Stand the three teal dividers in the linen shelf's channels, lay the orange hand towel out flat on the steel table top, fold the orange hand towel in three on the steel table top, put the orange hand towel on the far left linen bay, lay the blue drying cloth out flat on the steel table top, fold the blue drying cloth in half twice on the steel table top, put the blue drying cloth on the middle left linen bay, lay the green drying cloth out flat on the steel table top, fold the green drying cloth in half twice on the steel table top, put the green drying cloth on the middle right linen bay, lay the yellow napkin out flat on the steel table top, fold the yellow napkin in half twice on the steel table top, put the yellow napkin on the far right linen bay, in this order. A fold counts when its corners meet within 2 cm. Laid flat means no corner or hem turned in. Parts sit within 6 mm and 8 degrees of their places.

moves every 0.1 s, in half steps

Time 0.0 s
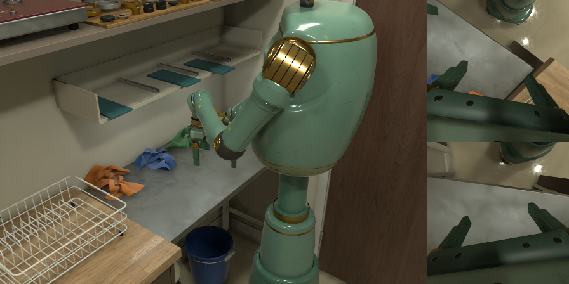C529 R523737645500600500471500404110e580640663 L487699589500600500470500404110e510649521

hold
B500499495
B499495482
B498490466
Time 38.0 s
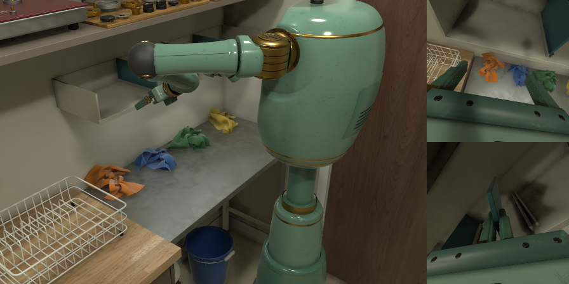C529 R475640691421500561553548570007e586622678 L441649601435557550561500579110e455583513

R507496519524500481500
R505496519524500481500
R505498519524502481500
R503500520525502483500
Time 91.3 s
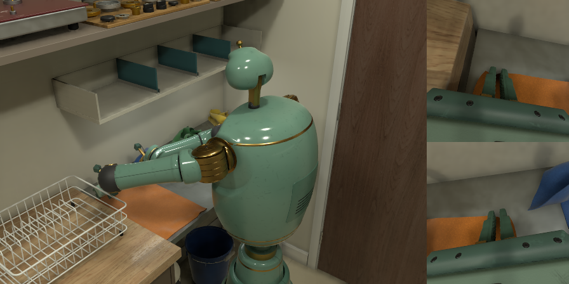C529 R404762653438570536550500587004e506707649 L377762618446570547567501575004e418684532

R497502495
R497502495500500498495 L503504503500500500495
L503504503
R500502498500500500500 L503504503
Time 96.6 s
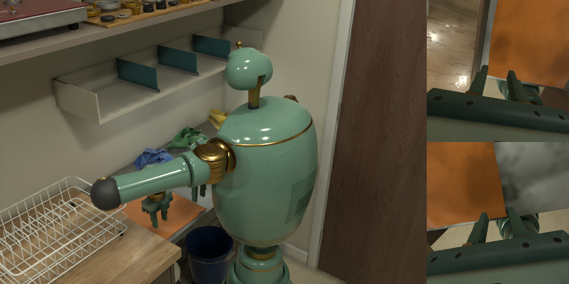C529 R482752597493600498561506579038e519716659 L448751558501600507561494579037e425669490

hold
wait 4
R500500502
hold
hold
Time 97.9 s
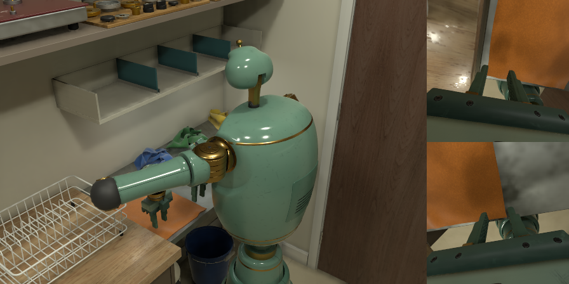C529 R482752597493600498561506579038e521716659 L448751558502600507561493579037e425669490

R502502500e526494487 L502500500e500480508
Re530490486 Le501478510
Re529488484 Le501476512
Re529486484 Le501476510
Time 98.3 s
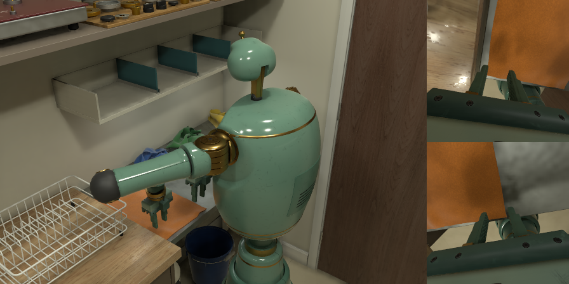C529 R482752597493600498561506579038e527714655 L448751558501600507561494579037e425664493

R502500500e526484487 Le501478510
R500498500e522482490 L500498500e500480508
R500498500e516486492 Le501484506
Re511490495
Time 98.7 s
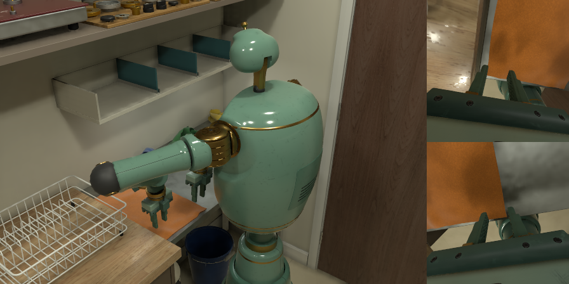C529 R482752597493600498561506579038e531711653 L448751558502600507561494579037e425660495

hold
hold
hold
hold
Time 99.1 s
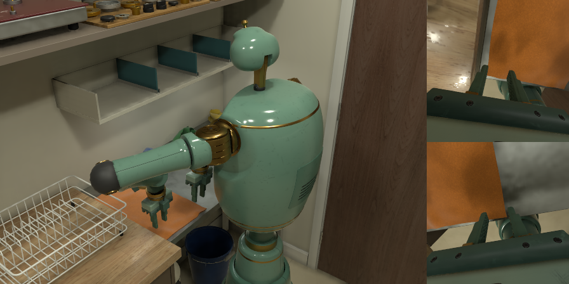C529 R482752597493600498561506579038e532710653 L448751558501600507561494579037e425660495

R505504497 L507504494
R508512492 L512512489
R511520487 L516522483e511522485
R514524484 L520528480502500500500
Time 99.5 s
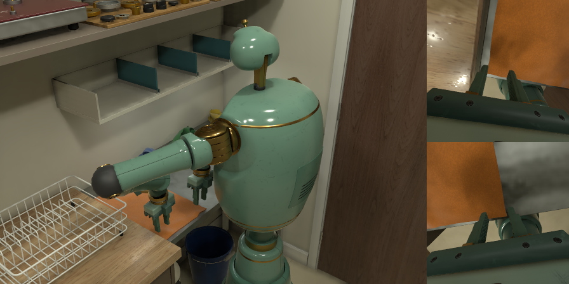C529 R484755595493600498561506579038e533711651 L451754555502600507561493579037e426662494

R516526483499500502500 L520530480
R513526486 L518528483
R508520492 L514524490
R503514497 L507518494
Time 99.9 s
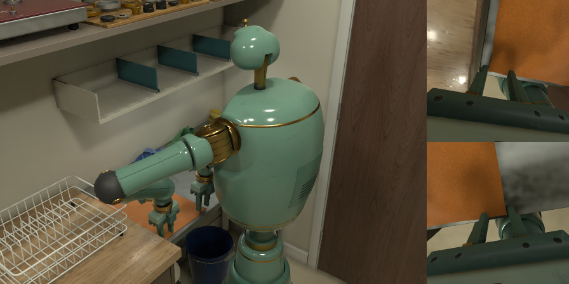C529 R486761593492600497561507579038e537714649 L454761552502600508561493579037e427666493

R502512500 L501512498
R502512500 L500510498
R502510500 L500510500
R500508500 L500510500
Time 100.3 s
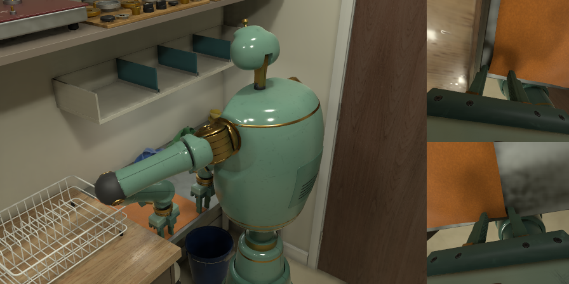C529 R486763593492600497561507579038e538714649 L454763552502600508561493579037e427667493

R500504500 L500506500
R502502500 L500504500
L502504501
hold
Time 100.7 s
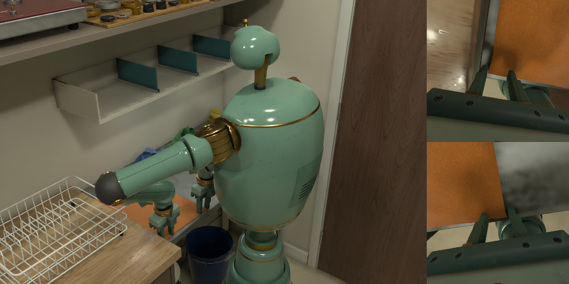C529 R486764593492600497561507579038e538714649 L454763552501600508561493579037e427668494

hold
hold
R498502499500500498494 L502504501502500500495
R497502497500500498490 L503504503502500500490
R495502495 L505504503
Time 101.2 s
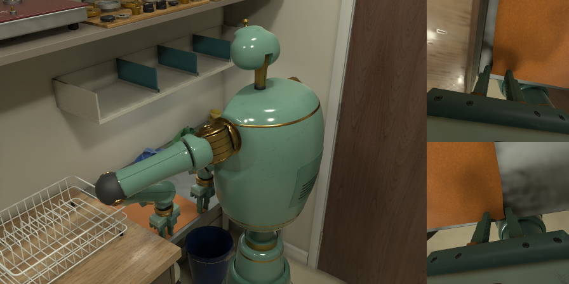C529 R486764592493600497561507579028e538714649 L454763552501600508561493579028e427668494

R497502497500500500494 L505502503500500498495
R497502497 L505502505
R498502499500500500495 L503504505500500500495
R497500497 L503502503
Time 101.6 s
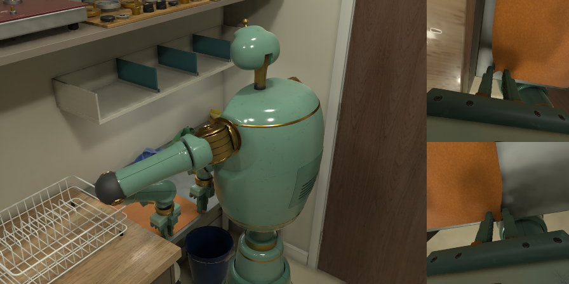C529 R485764592493600496561508579019e537714648 L455763553501600508561493579018e427668495

R497500497500500500494 L503502503500500500495
R497502497 L503502505
R497502497500500500496 L505502505500500500496
R497502497 L505502505
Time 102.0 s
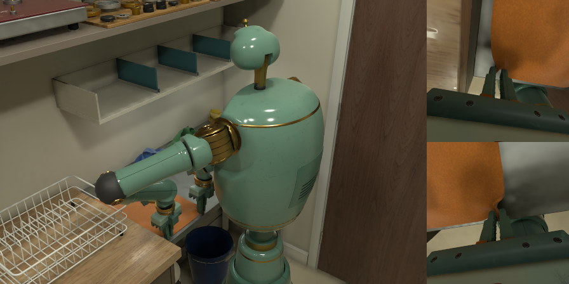C529 R485763591492600496561508579008e536714647 L456763554501600508561493579009e427669496

R497502497502500500497 L505502503500500500497
R497502497 L503502503
R497502497500500500500 L503502503
R497502497 L505502505
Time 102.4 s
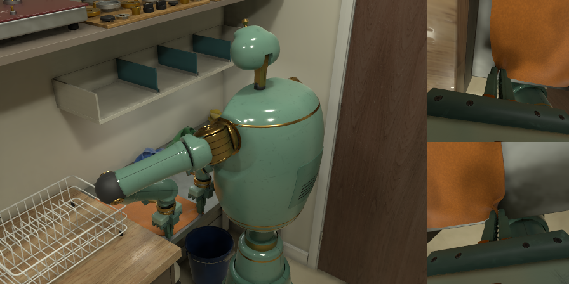C529 R484763590492600497561507579004e535714646 L456763555501600508561493579004e426669497

R497502497 L505502505
R497502497
hold
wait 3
R500500500
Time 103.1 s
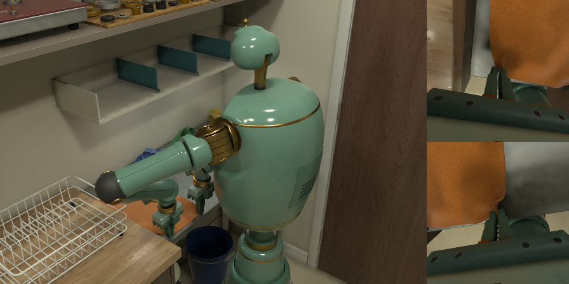C529 R483763589492600497561507579004e535714646 L457763555501600508562493579004e426670498

R500498500 L500498500
R500494500 L500494500
R500488502500500498500 L500490500499500496500
R499482502497500497500 L500484500497500495500
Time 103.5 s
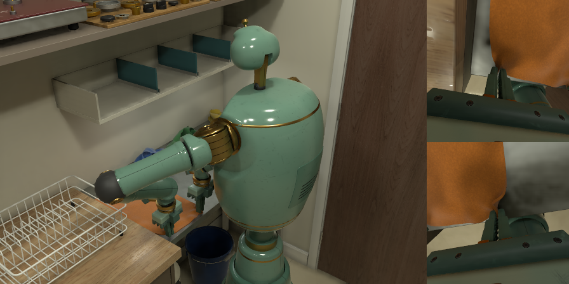C529 R483761590493600496561507579004e534714646 L457762555503600507561492579004e426669497

R497476503494500493500e491496504 L499474502494500493500
R495468503491498490500e485492506 L497466505494502491495
R493460506491498490500e478484510 L495460505491502490500
R491454506493500489500e474478513 L493456506491502490500
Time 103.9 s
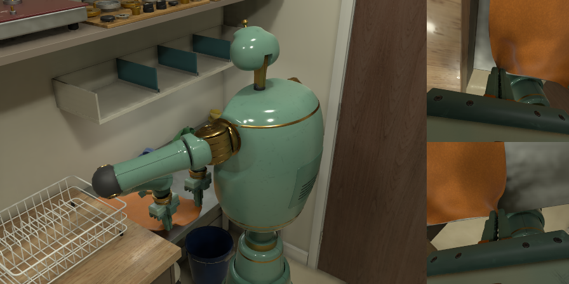C529 R482754591500600490561508579004e531712648 L456754556509600502562493578002e425664498

R493452506493500489500 L493452506491500490500
R498452507491498490500 L493454506491500490500
R498454507 L495456503
R495454505 L495454503
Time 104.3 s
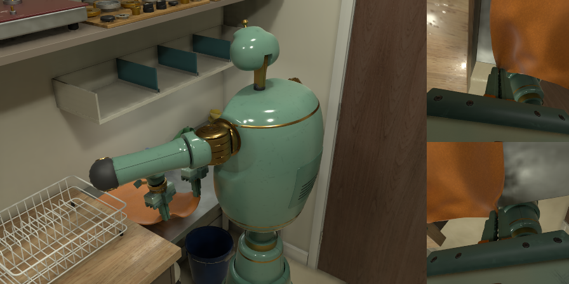C529 R481745592505599486561508579004e526706652 L454745557515599498561492579002e424658498

R495454503500500498500 L495454503
R492454502 L495452503
R493452504 L495450505e499468496
R495450505e478466512 L495448505
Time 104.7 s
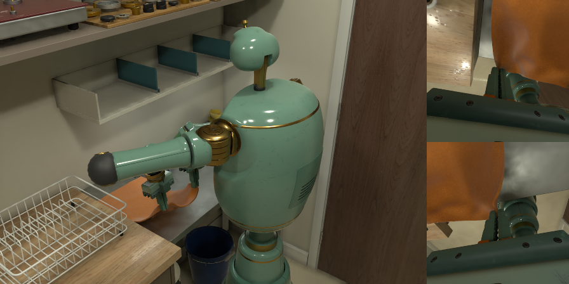C529 R479733593506599486561508579004e520698655 L453733558515599498561492579002e424653496

R495452505e482466509 L495452505
R495456503e482466509 L497456503
R497466503 L499466502
R499476502 L499476502
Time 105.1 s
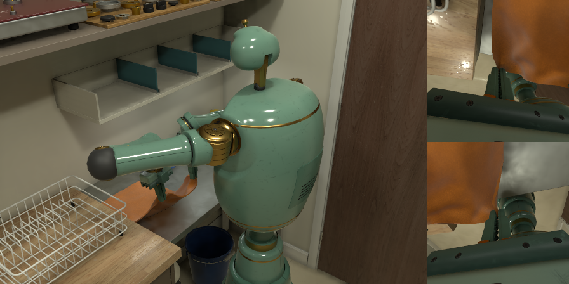C529 R478725594506599486561507579004e516691657 L452725559515599498561492579002e425647494

R500488500 L499488502
L500496500
hold
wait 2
R500494500 L502494500
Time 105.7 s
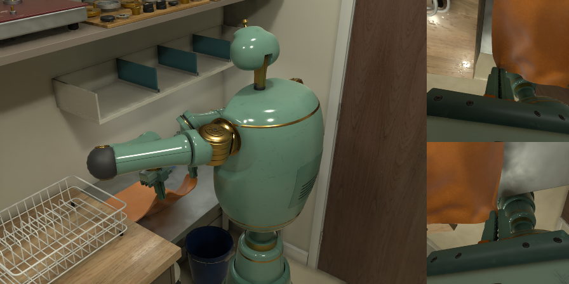C529 R478724594506599486561507579004e516690658 L452724559515599498561493579002e425647494

R500486500 L502488500
R500480500 L500482500
R500476500 L500478502
R500474500 L500474502
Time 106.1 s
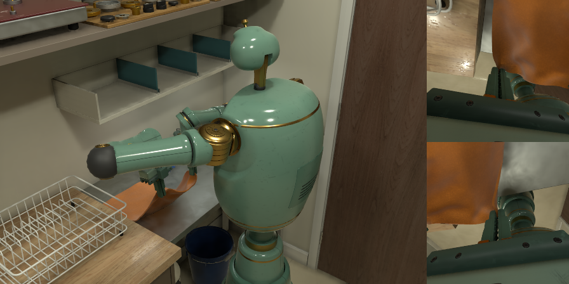C529 R478720594506599486561507579004e514687659 L452720559515599498561493579002e425645494

R500472502 L502472500
R500470502 L502472500
R500470502 L502470500
R500470500 L502470500498500499500
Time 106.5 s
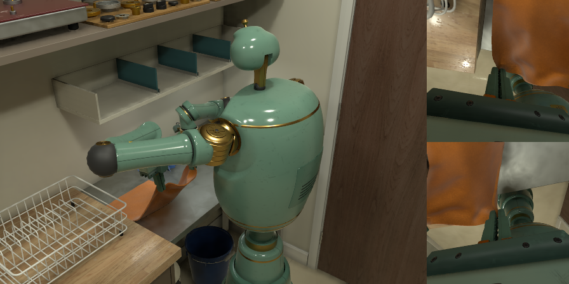C529 R478715594506599486561508579004e512681660 L452715559515599498561493579002e426643492

R500470500e490478502 L500470500
R500472500e492482500 L500474500
R502476500 L500478498
R502480500 L500480498
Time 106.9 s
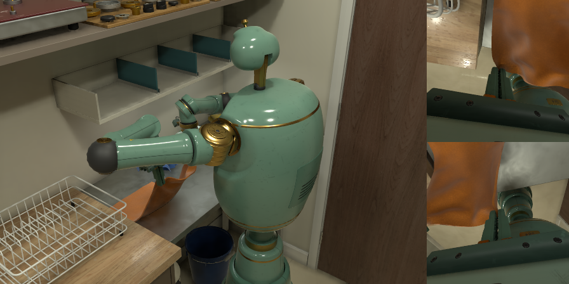C529 R478708594506599486561508579004e510676661 L452708559515599497561493579002e427640492

R502486500 L500486500
L500492502
R500498500
hold
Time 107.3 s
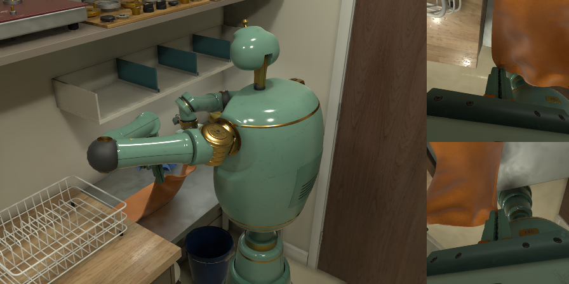C529 R478706594506599486561508579004e510675661 L452706559515599497561493579002e427639492

hold
hold
R502508500 L502510500
R502518500 L502520500
R502528500 L500530500
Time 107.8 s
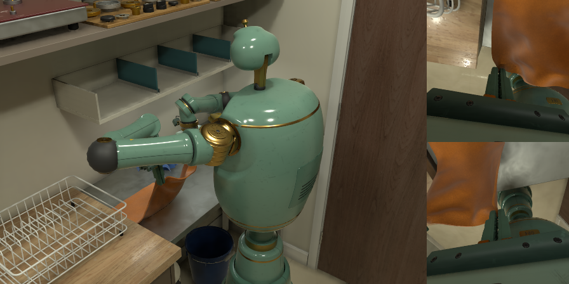C529 R478708594506599486561507579004e510676661 L452709559516599497561493579002e427640492

R500538500 L500538500
R500544502 L500542502
R501548504e518546491 L499546502
R501548504e520548489 L499546502
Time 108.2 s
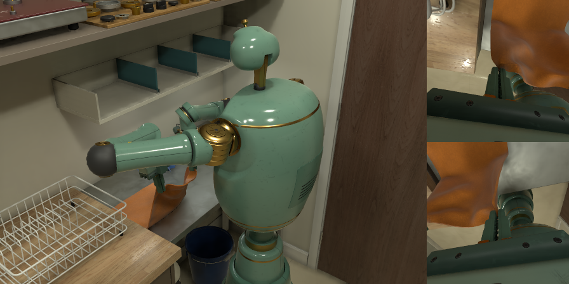C529 R478718594507599486561507579004e513685660 L452718560516599496561493579002e425645494

R499544502 L497542503
R497542503 L497540503
R497540505 L499538502
R494538508500500498500 L495536505500500498500
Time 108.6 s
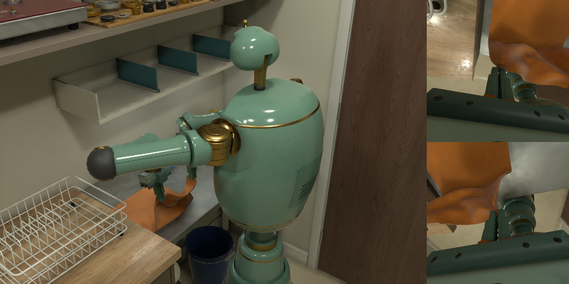C529 R477727595507599486561507579004e517693657 L451727560516599497561493579002e424649496

R489536513497500497500 L488534509499502496500
R484534517497500497500 L483532515497500497500
R480532518497500497500e513526486 L480530518497500497500
R480530518495500495500 L476528521497500497500
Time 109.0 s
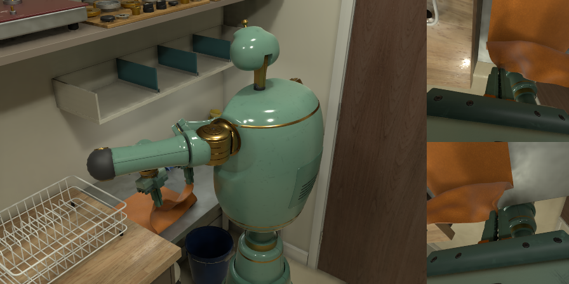C529 R474735598510598483561507579004e520698655 L447735563519598495561493579002e422652501

R478530518 L476530519497500497500
R478528518500500498500 L476528519
R478526520 L476526519
R478526520 L476524519500500500500
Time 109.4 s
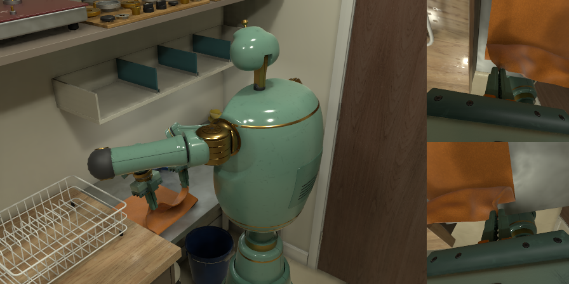C529 R469742603512598482561507579004e521701652 L442741567521598493561493579002e421655507

R477526522 L474524519e496506524
R477524522 L471524518
R479522522 L473524517
R481520521 L477522516
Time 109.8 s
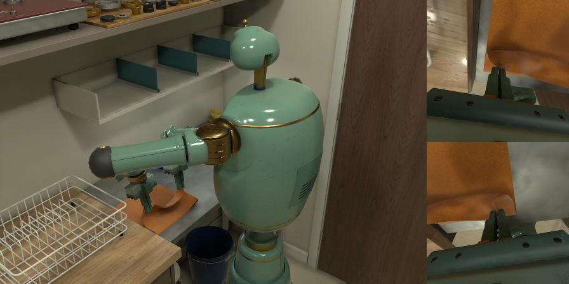C529 R464747607512598482561507579004e521702650 L436747571521597493561493579002e420658512

R483520521 L479522516
R484520519 L481522515
R484520517 L483520513
R485518514 L485518512
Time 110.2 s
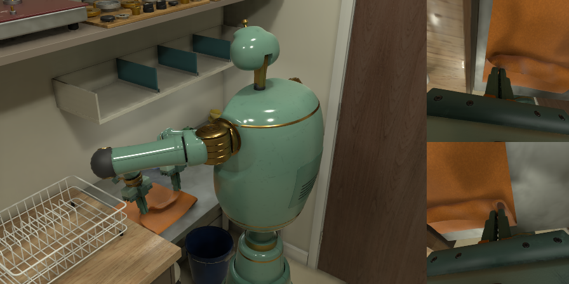C529 R460752612512598482561507579004e520702648 L432752575521597493561493579002e420661516

R486518512 L485516512
R486516512 L486516512
R489516513 L488516509
R490514511 L487514507
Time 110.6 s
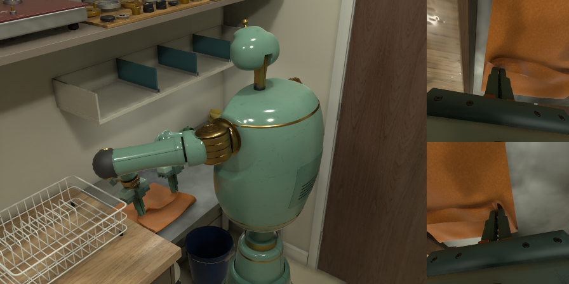C529 R457756614512598482561507579004e519702646 L428756577521598493561493579002e420663520

R492512508 L489512505
R493508506 L493510504
R495504505 L497506503
R499502502 L498502500
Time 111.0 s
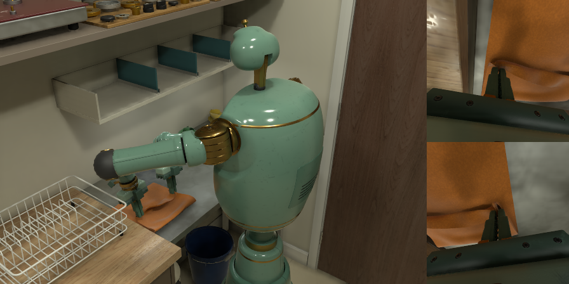C529 R455758616512598482561507579004e518702645 L427758578521598493561493579002e420665521

hold
hold
hold
R502494500 L501492498
R504488499 L501486498
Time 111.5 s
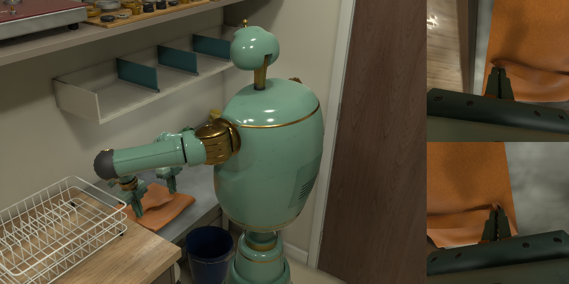C529 R455758616512598482561507579004e518702646 L426757578521598493561493579002e420665521

R508482498 L503480495
R509476496e506504507 L506476492
R511470493e506504507 L508472490
R513470495 L510470489
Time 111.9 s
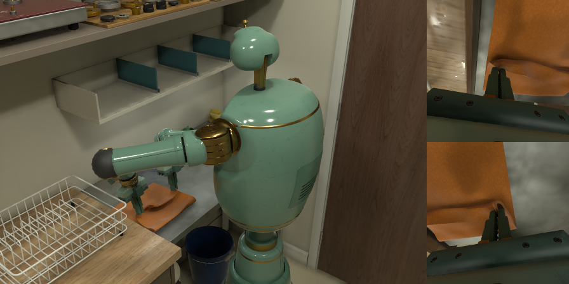C529 R457753615512598482561507579004e519702647 L427753576520598493561493579002e420662518

R515470494 L510468489
R515470494 L509470487e498476486
R515470494 L511470487
R515472494 L514472488
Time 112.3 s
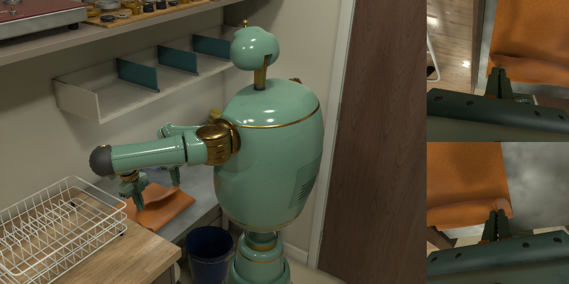C529 R460746614511598482561507579004e520701651 L429746574520598493561493579002e420657514

R516472492 L513474486
R516472492 L513472486
R518474491 L514472484
R520474489 L516472483
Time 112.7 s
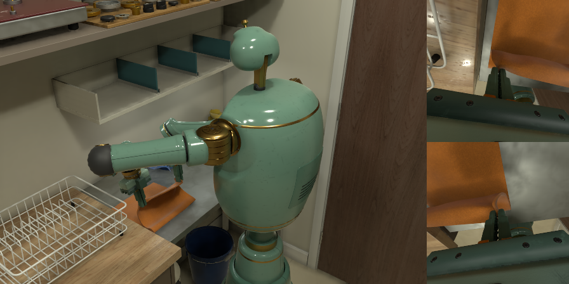C529 R463740612511598482561507579004e521699654 L432740571521598493561493579002e420654510

R521474486 L516474483
R520476489 L516474483
R518478489 L516478483
R518480489 L515482486
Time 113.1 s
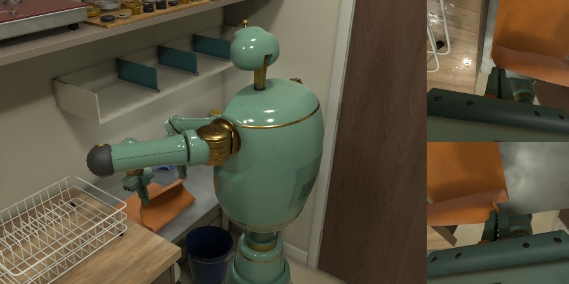C529 R467735610511598482561507579004e521697658 L436735568521598493561492579002e421652505

R515484492 L512486489
R510488498 L506488492
R506494499 L503494495
hold
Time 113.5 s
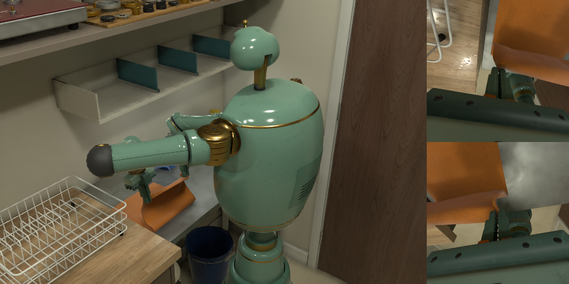C529 R470733608512598482561507579004e521695659 L438732566521598493561492579002e422651503

R502500501
hold
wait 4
R505498497 L503498495
R511496493 L510496489
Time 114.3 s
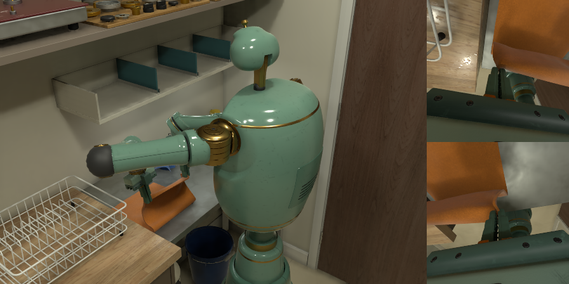C529 R470732608512598482561507579004e521695659 L438732565521598493561492579002e422651503

R518494489 L514494484
R523494484 L518492481
R526496481e506506500 L522494480
R529496482 L523496478
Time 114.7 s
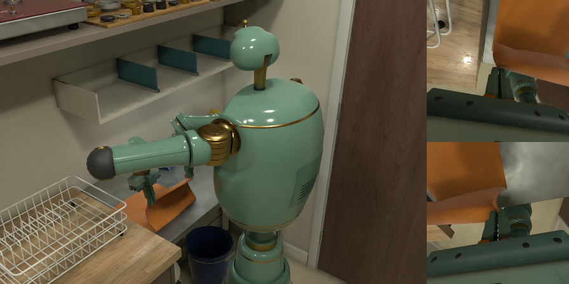C529 R475731604511598482561508579004e521696660 L443731562521598493561492579002e423650499

R529498482 L525498477
R529500482 L523498478
R527500483 L521500478
R527500483 L519502479
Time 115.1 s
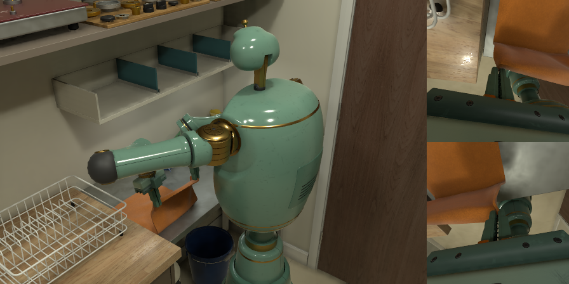C529 R480731600511598482561508579004e522696660 L448731557521598493561492578002e425651495

R525506483 L520506480
R525512485 L520512480
R523516486 L518518481
R523522486 L518520483
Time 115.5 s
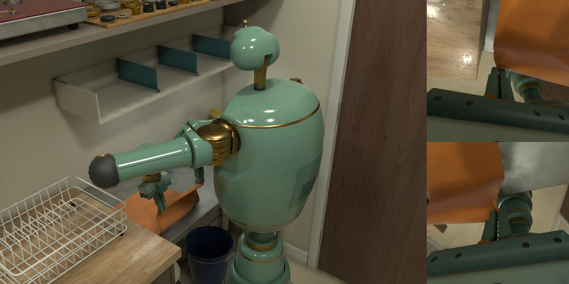C529 R485734596511598482561508579004e524698660 L453734554521598493562492578002e426652492

R521524486e517526487 L517522485
R518524489e517526487 L513524486
R513520493 L510520489
R509516496 L506514492
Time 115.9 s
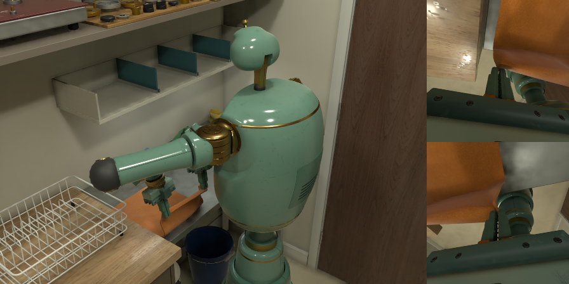C529 R488738594511598482561508579004e527703658 L456738551521597493561492579002e426655492

L501508496
R504502501
R502502501
hold
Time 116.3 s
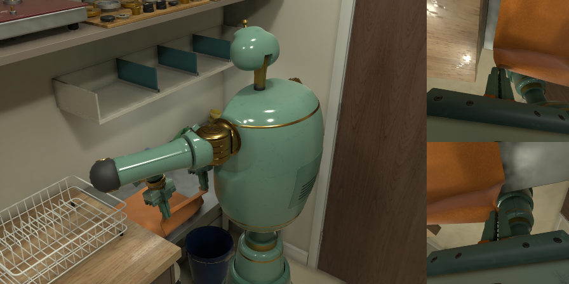C529 R489739594512598482561508579004e528704657 L456739551521597493561492579002e426655492

hold
hold
R499494504 L494494500
R494490510 L488490503
R489486515 L482486509
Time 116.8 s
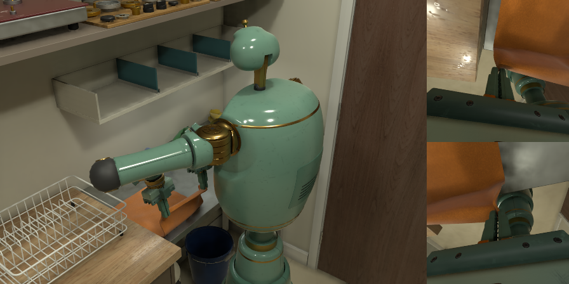C529 R488737595511598482561508579004e527703658 L455737552521597493561492579002e426655491

R486484518500500500490 L478482512e495484512
R479486522 L473484517
R475490525 L470490520
R474492527 L468494521
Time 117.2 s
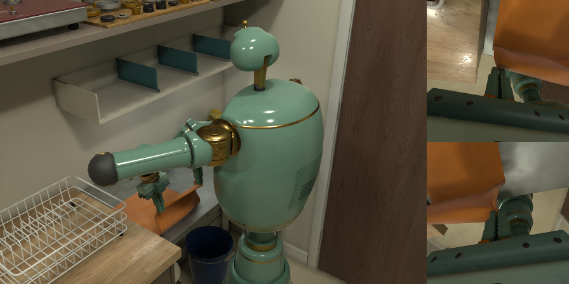C529 R483735599511598481562508578003e525700660 L450734556522597493561492578002e425652494

R473494530 L466496521
R473496530e496490499 L467496523
R472498528 L467500523
R474504527 L466504521
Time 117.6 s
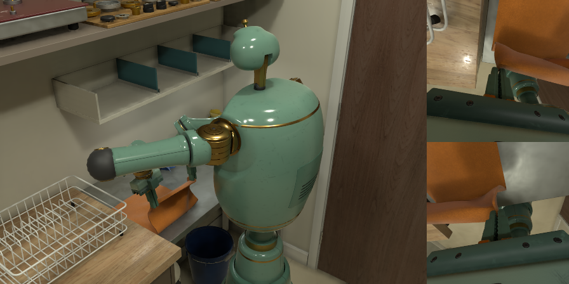C529 R476734604511598481562508578003e524698660 L444734561522597493561492578002e423651499

R472510528 L466508521
R472516526 L469514522
R473522525 L471522522
R475526525 L472526520
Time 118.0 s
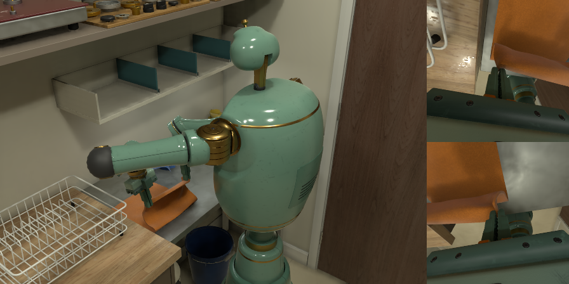C529 R471737608511597481562508578003e523699658 L438737566522597493561492579002e422652504

R477528522 L471526518
R478528520 L473526517
R478528520e499514480 L475526517
R480528520 L477528516
